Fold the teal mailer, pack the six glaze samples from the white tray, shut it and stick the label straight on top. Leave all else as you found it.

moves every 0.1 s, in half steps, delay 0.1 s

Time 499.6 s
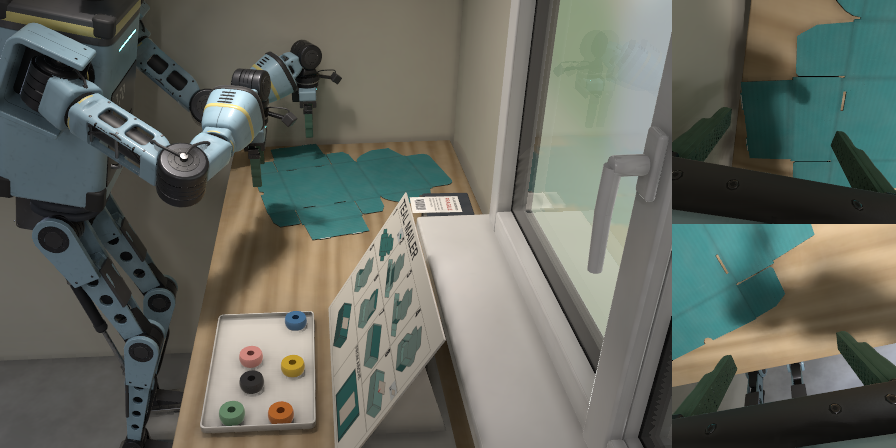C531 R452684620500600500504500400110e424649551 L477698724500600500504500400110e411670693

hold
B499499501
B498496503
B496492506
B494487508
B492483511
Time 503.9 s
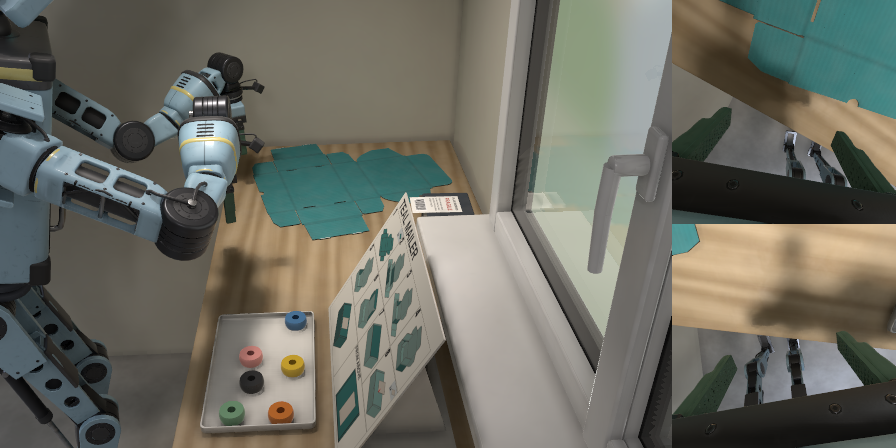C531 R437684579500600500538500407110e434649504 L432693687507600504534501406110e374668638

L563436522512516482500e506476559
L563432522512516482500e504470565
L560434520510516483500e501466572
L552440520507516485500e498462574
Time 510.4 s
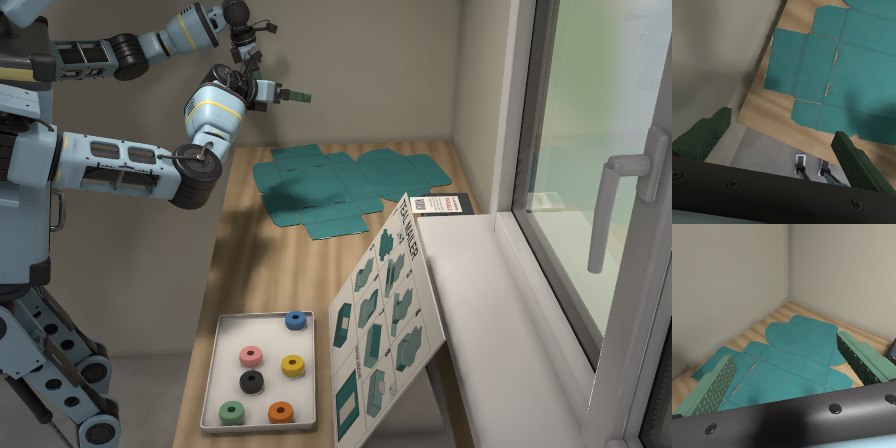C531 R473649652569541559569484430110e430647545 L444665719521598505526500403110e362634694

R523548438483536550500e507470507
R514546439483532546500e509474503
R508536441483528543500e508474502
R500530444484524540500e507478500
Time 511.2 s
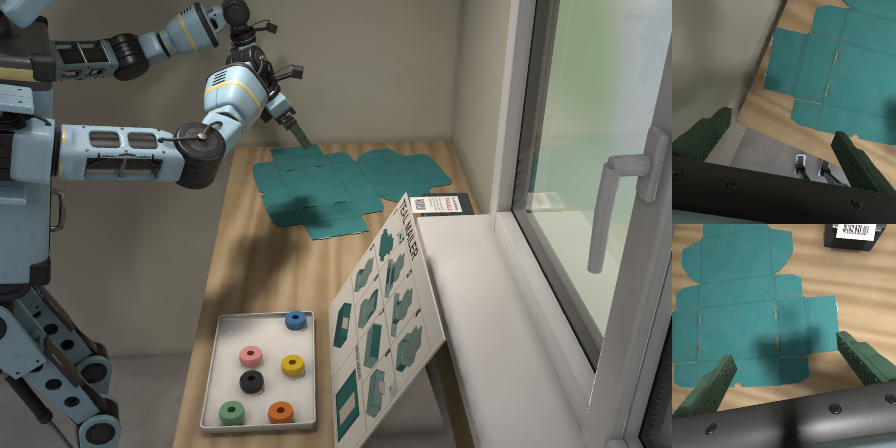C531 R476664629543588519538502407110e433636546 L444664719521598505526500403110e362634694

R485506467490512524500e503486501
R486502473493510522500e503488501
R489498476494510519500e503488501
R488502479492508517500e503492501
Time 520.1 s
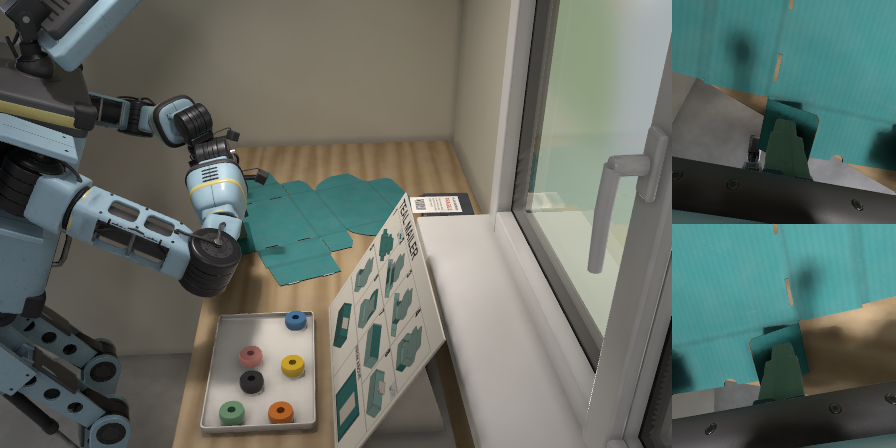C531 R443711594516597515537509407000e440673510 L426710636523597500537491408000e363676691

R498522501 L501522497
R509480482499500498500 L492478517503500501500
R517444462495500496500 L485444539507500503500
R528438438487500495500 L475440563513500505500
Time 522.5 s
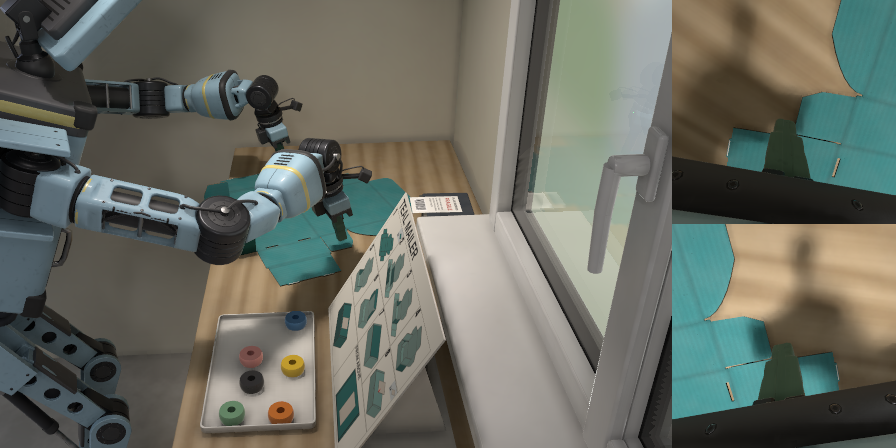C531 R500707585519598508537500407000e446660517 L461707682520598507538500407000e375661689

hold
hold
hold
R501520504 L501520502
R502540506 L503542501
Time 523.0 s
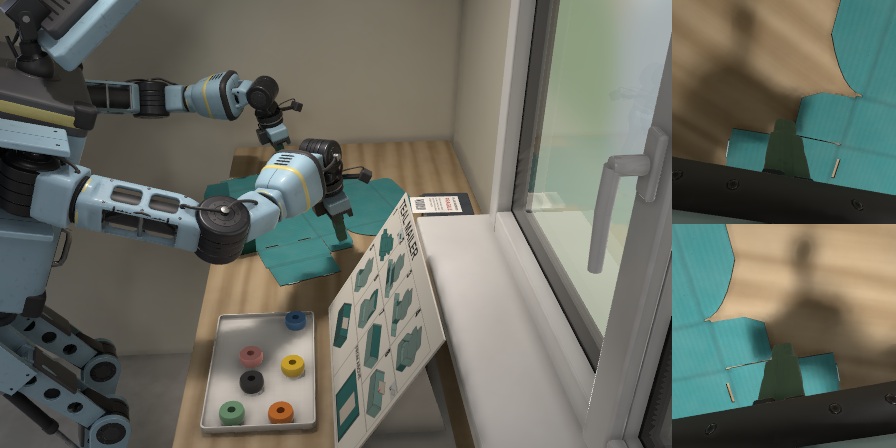C531 R500707585519598508537500407000e446660518 L461707682520598508538500407000e375661689

R500548507 L502550499501500502500
R499540506 L502540496
R497532507 L501530494
R497520509 L503520493
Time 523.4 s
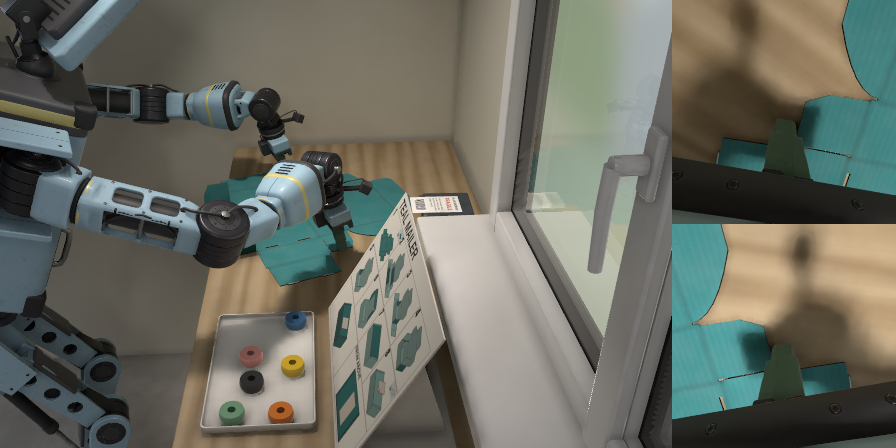C531 R500716587519598508537500407000e445664520 L462716682519598508538500407000e375665687

R496510515 L505510487
R492506520 L508510480
R494502519 L508506480
R498496511 L506500484
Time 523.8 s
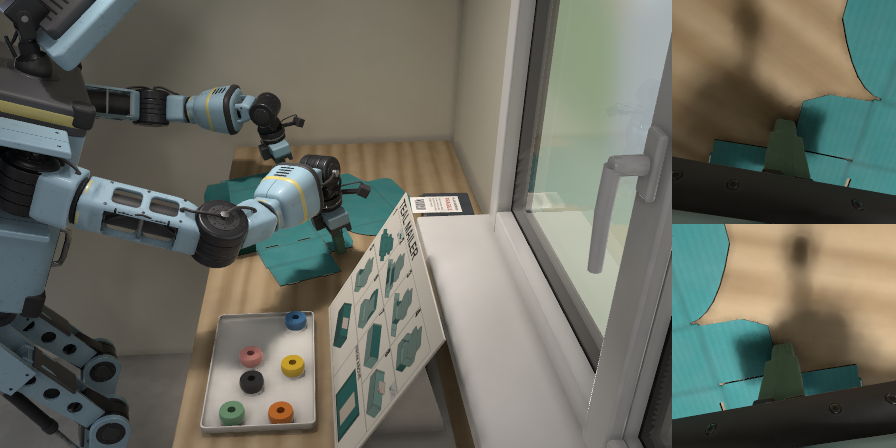C531 R499718589520598507537499407000e444664522 L462718680519598509538501407000e376666686

R497484509 L504488485
R495472511 L507474485
R491464516 L508464483
R492468517 L506470481
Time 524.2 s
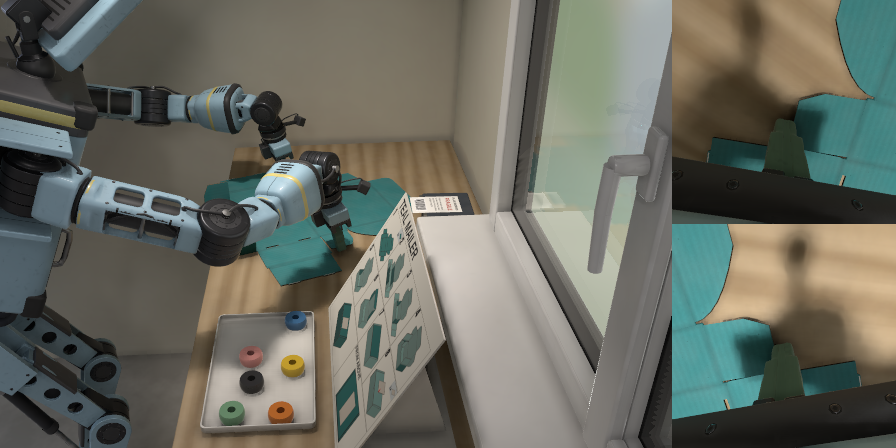C531 R500716589520598506536499407000e445663522 L463716680518598510538502408000e376665686

R498502501 L499504498
R506538484 L493538515
R505544487 L495542513
R503522498 L499522503
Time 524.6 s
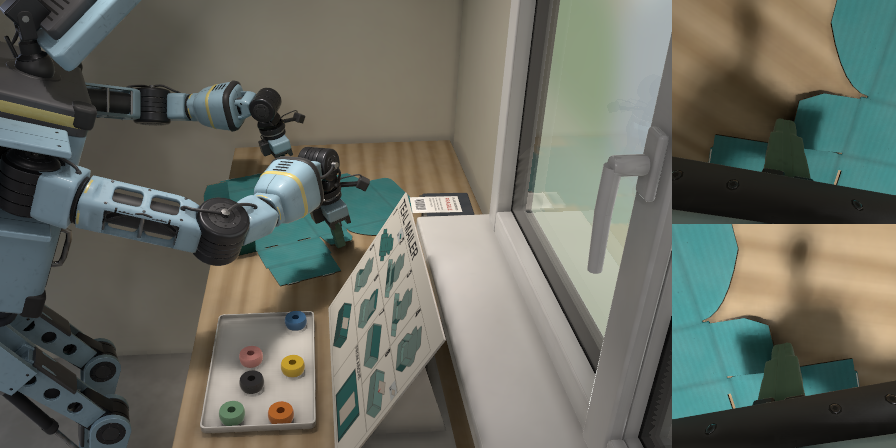C531 R499716589519598507537500407000e444664521 L462716680519598508537501407000e376665686

R495508511500500500500 L504508488
R492502517 L508506480
R492490520 L509494477
R492474520 L509478477499502498500
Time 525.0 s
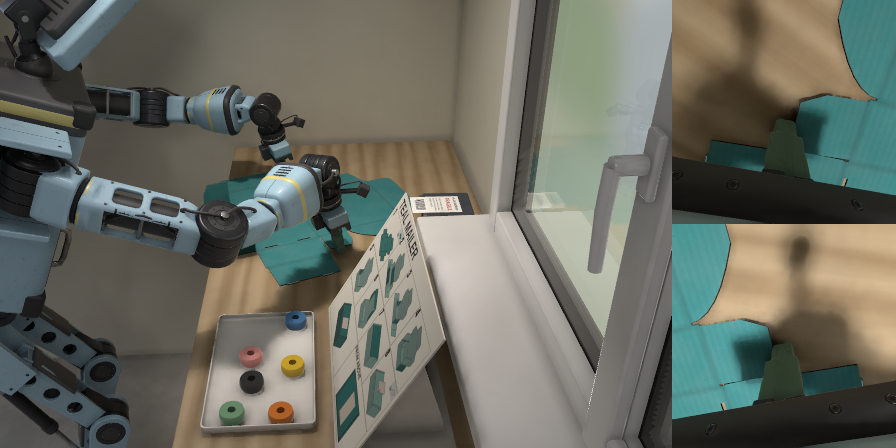C531 R499718589520598507537499407000e444665522 L463718680519598509538501408000e376666685

R490462524 L511464473
R489464527 L511464473
R491478523 L509480477
hold
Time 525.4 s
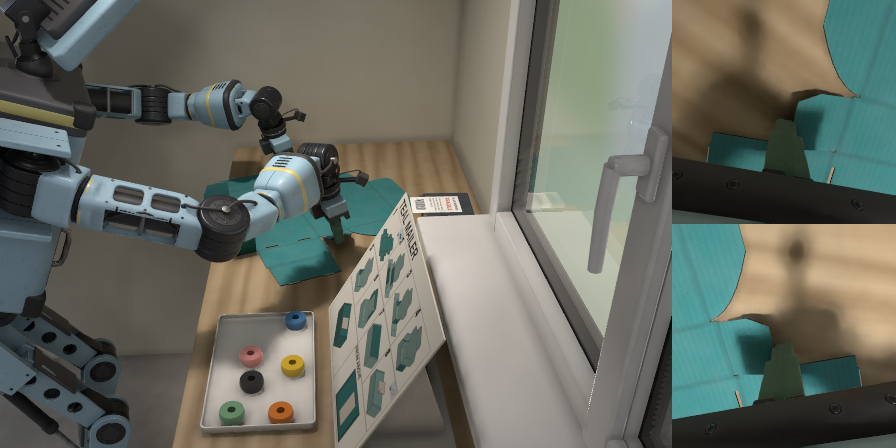C531 R499711591520598506536498407000e445662524 L464712678519598510538502407000e377664685

hold
hold
R488488528 L510488469
R478470546 L517470447
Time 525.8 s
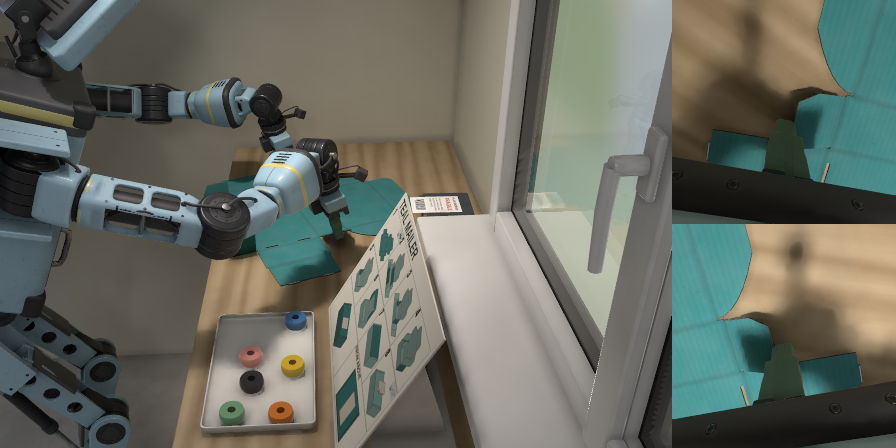C531 R498710592520598506537498407000e445662524 L464711677519598510538502407000e378664685

R471474568e500482543 L527472426
R469498575 L528496418496502501500
R475510570507500503500 L528512428492500498500e526500463
R475524566515500504500 L526526436485500493500
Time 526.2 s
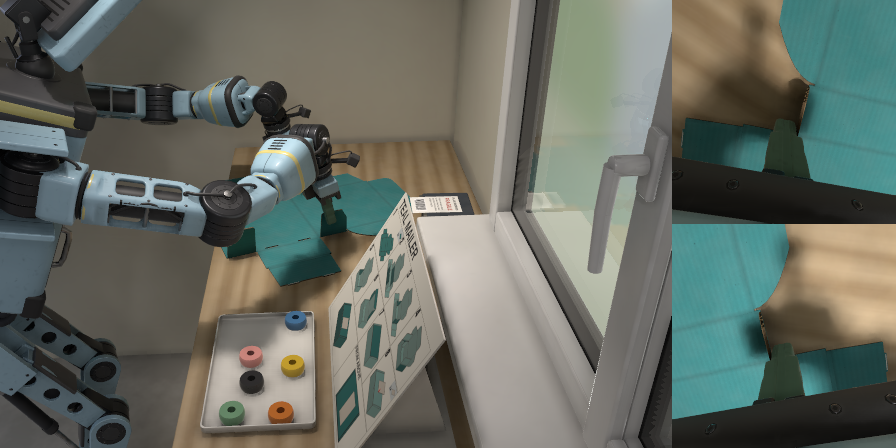C531 R494706603519598507537499407000e445659533 L468706665519598508537500407000e383662679

R479546551519500506500 L519544450483500492500
R485554535517500508500 L515554465483500492500
R494544516511500505500 L509544484
R499520503 L502522499
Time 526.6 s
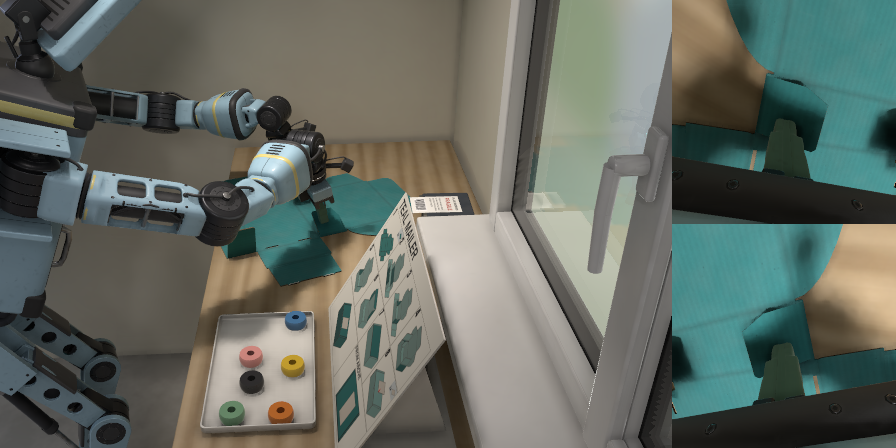C531 R489714615515597518537512408000e442664538 L473714654524597497537488408000e385666674

R506476481499500498500 L492478520501500502500
R515444458493500497500 L482446544505500504500
R528438435487500495500 L474436569512500504500
R532456415481500494500 L463454584517500508500
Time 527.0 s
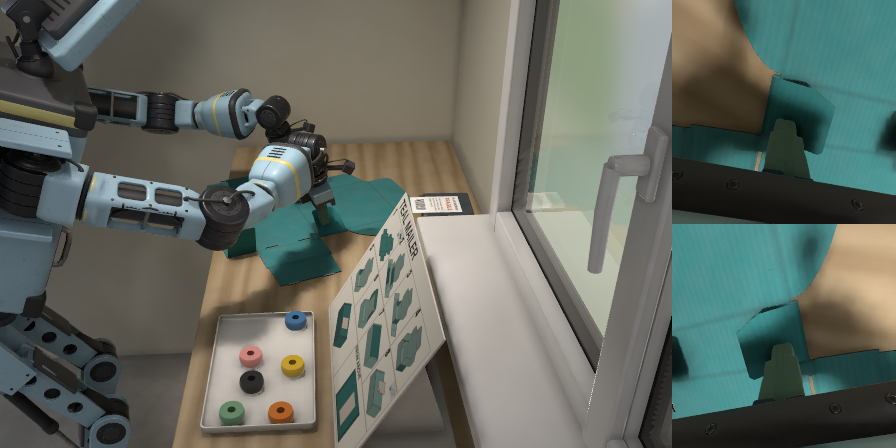C531 R491710611515597518537511408000e443663534 L471711657524597498537489408000e384665676

R520476402483500497500e515484434 L445476583514500510500e465484555
R502488397489500502500e510494416 L430488575507500510500e450494561
R482496396493500507500 L415498563502500511500e436504563
R469498398494500509500 L408498553498500511500
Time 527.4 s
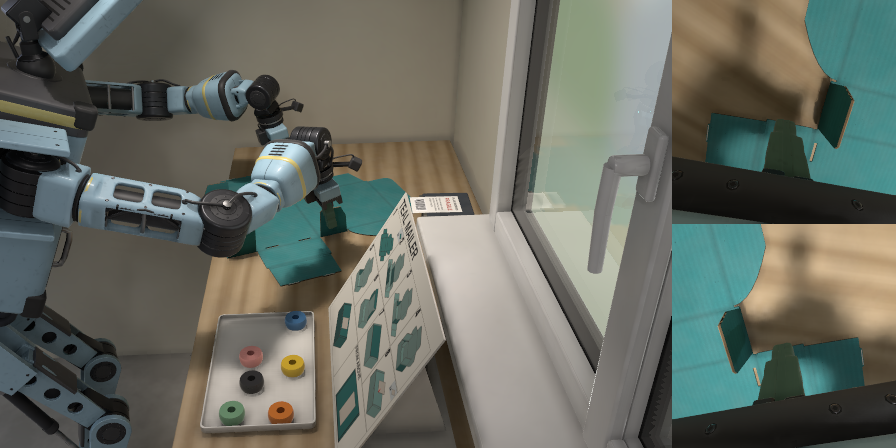C531 R494704591518598507537500407000e446660520 L460704675518598507537500407000e376662688

R464502398495500511500 L405500548495500511500
R466504397495500513500 L406504547493500512500
R472524403494500519500 L415524549492500517500
R480544417491500523500 L431542547490500521500
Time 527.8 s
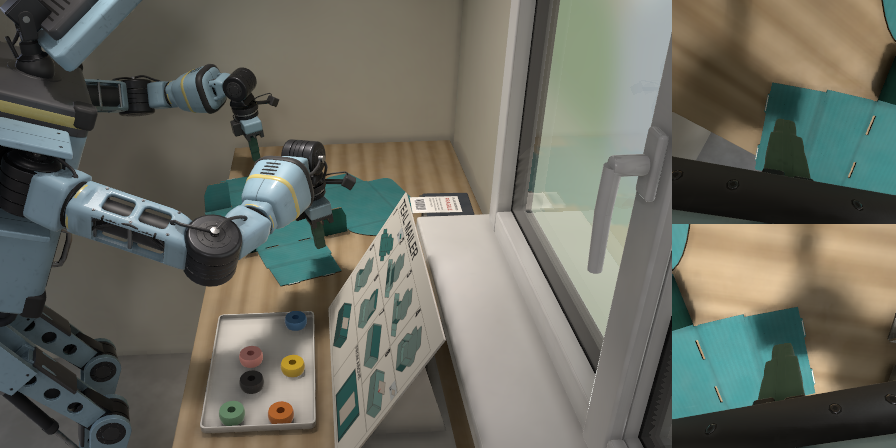C531 R488704569511599504537499407000e444661500 L440704686511599504537500407000e360663700

R491536451 L460536530494500516500
hold
hold
L500500500
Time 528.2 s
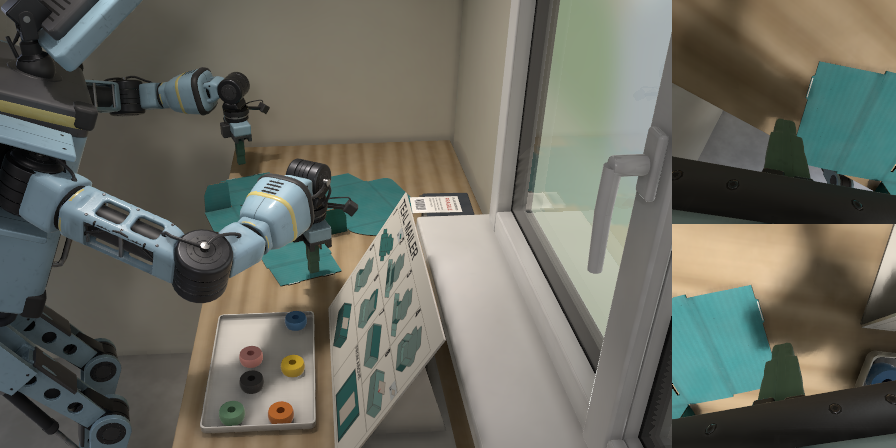C531 R485710557501600500537500407000e441663493 L430710692500600500537500407000e354665703

hold
hold
L500500500
L498498501
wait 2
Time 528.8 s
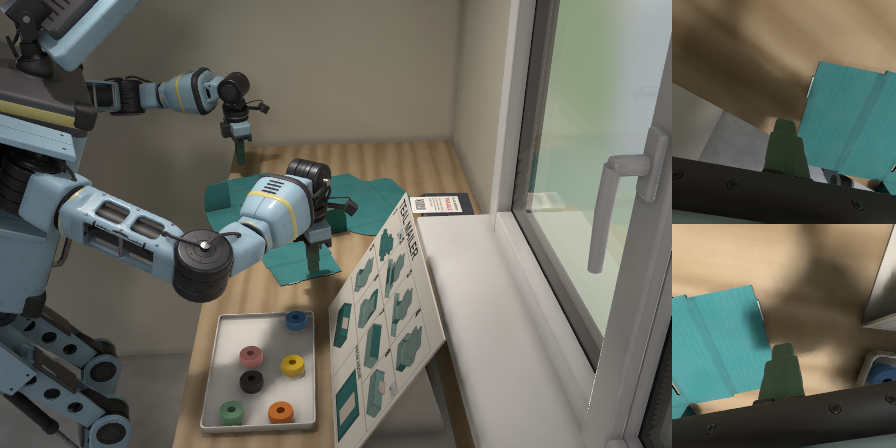C531 R485710557501600500537500407000e441663494 L430710693500600501537500407000e354665703

hold
R498532501 L503530498
R498558504 L505558494
R499552506498500501500 L503554491
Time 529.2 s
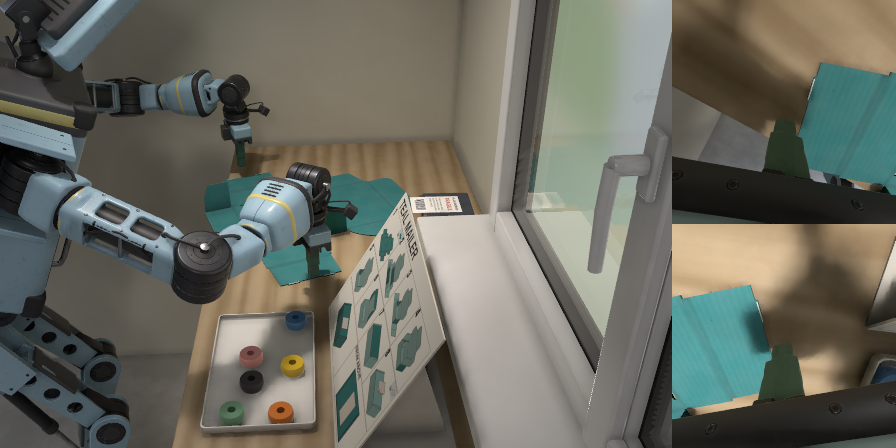C531 R484714557501600500537500407000e441664494 L430714692500600501537500407000e354665703

R500526510 L505528489
R494510516e502500511 L506510484
R490506524e503498512 L509508474
R490502521 L509502477
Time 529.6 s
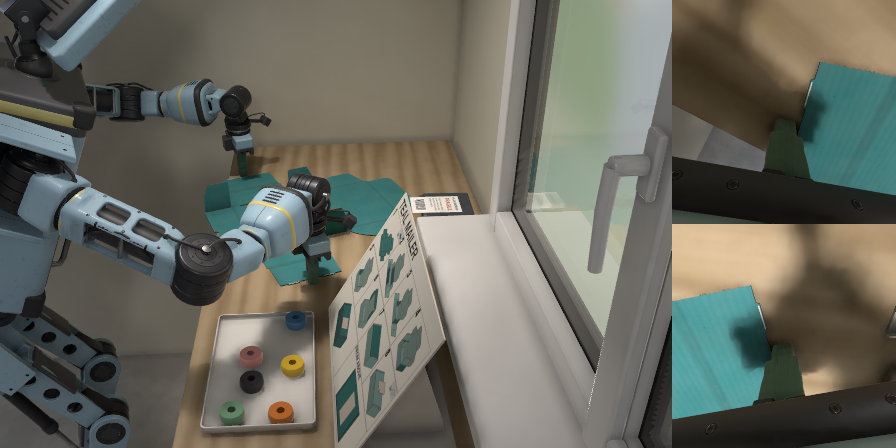C531 R484719560501600499537499407000e441666496 L431718690500600501537501407000e355668701

R495494513 L507496485
R495482513 L507484485
R494468516 L506470484
R492462520 L507462478
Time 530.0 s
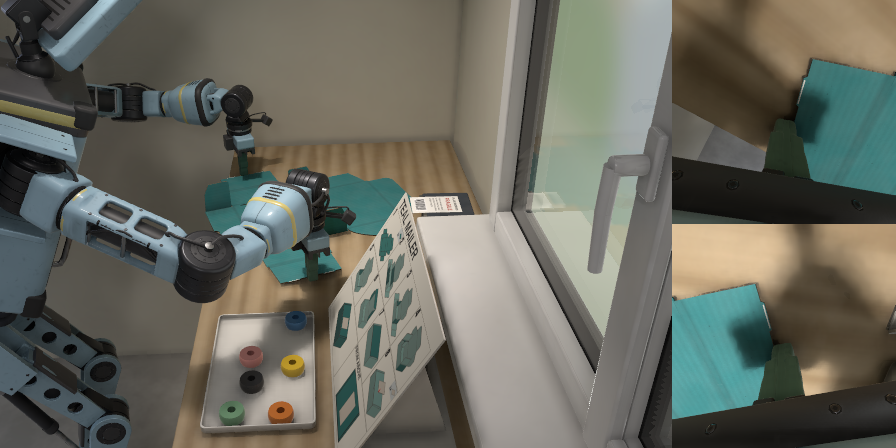C531 R484716560501600497536497407000e441666497 L432716689499600502538503407000e356668700

R491460526 L509460474
R489458530 L513460469e516482499
R488464528 L511466470
R500496500 L501496497
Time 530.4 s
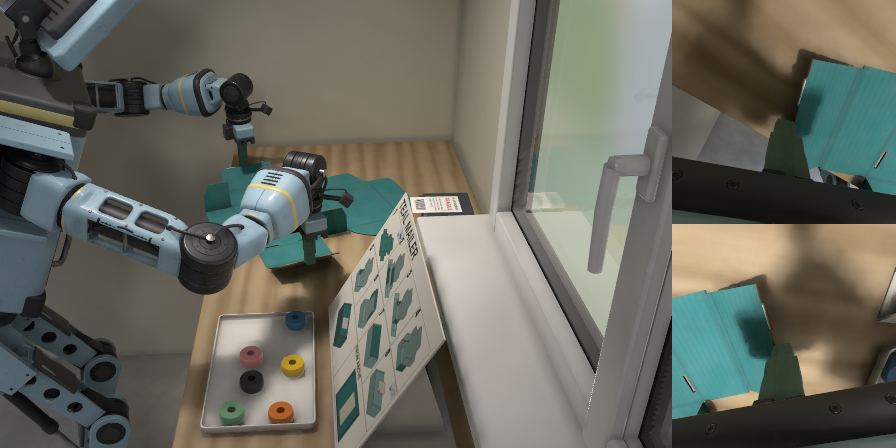C531 R482707564501600498537498407000e443663499 L433707686500600502538502407000e358665701

R512532468 L487532531
R516554463 L486556536
R510556479 L492558520
R496532505 L500532493
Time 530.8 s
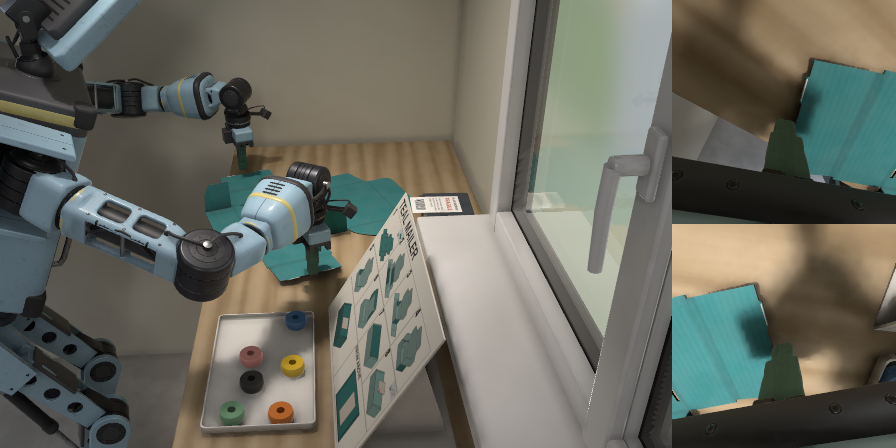C531 R484714559500600499537499407000e442664496 L431715690500600501537501407000e356666702

R485496525 L507494471
R476462529 L505460461
R463444530 L498444451
R447440539e509482506 L491440434
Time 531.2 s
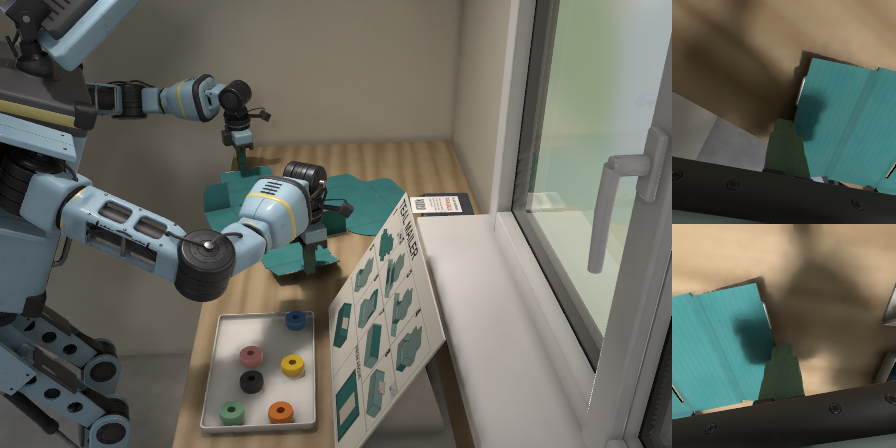C531 R482711562501600498537498407000e441665497 L431712686500600502538502407000e356667701

R438444547e511482512 L487444421e514480503
R439448559e515474526 L498448412e527460501
R445448569e521460541 L510448411e543442495
R453448580e524452556 L523446409e556440483
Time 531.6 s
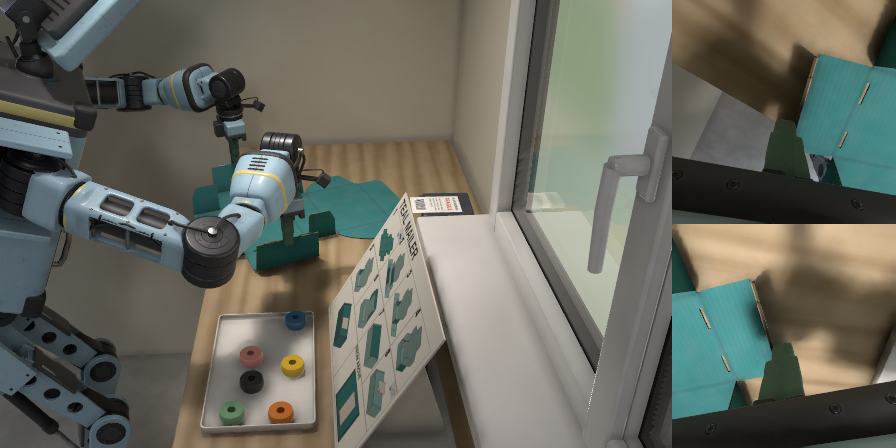C531 R470699572501600499537499407000e444660500 L430699670501600501537501407000e360661701

R457456585501500502500e521450566 L530454409e563446472
R460472590e513464576 L536472408e563466457
R469484582e505484572 L531488418e554488456
R491478523e505476518 L509482477e517488489
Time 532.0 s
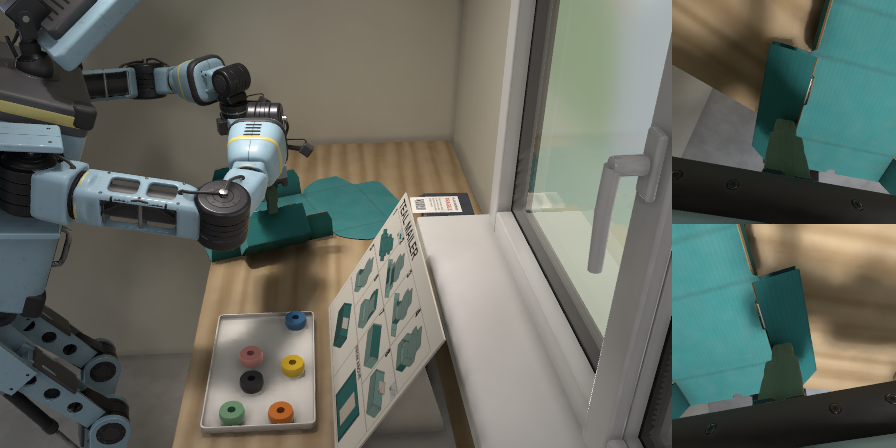C531 R461691591500600499537499407000e448650514 L437691650500600501537501407000e373650695

R518460459e505458458 L483462543e475462531
R530444426e501458431 L472444572e453452549
R528450428e499464435 L471448571e455466540
R518470456e499474460 L482470544
